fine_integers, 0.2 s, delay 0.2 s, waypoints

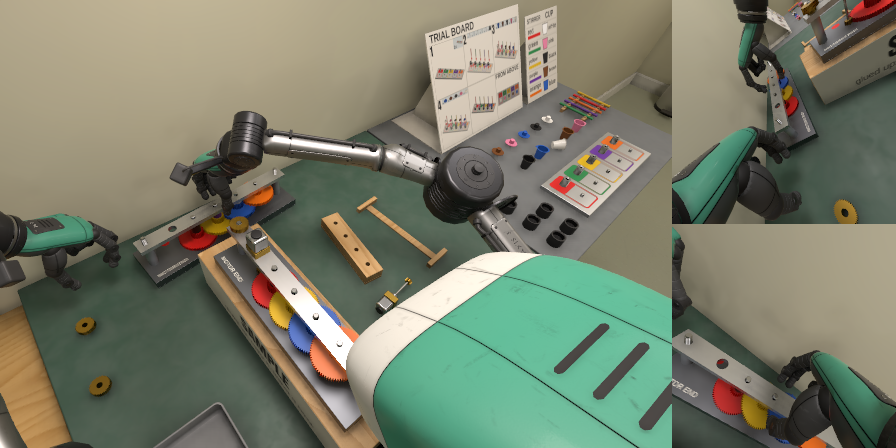R 720 15 86, 0 2 -100, 100 10 0, 46, tips 15 16 124, 24 77 125, 7 77 125, -10 41 65, -22 39 59. L 704 253 68, 0 1 -100, -29 96 1, 46, tips 15 -17 125, 24 -77 125, 7 -78 126, -10 -40 66, -21 -39 59. Base. Camera 201 189 621, 48 -46 -75, -62 -78 8
72026,1464,8640,-20982,-23173,-182,4612,1538,1594,12449,2410,7689,12550,668,7723,12514,-970,4067,6536,-2169,3921,5907,70397,25259,6834,4591,-31055,-98,4591,1488,-1662,12487,2385,-7724,12531,669,-7781,12566,-1002,-3977,6619,-2094,-3893,5935,0,0,0

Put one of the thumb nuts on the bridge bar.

72092,-331,12041,-20981,-23177,-176,4630,1552,1546,12446,2406,7645,12545,660,7632,12507,-969,4070,6550,-2157,3867,5924,68450,27066,6682,8126,-30322,-19,4771,1499,-1549,12485,2382,-7796,12527,665,-7855,12561,-1010,-4075,6584,-2115,-3935,5914,11,19,4
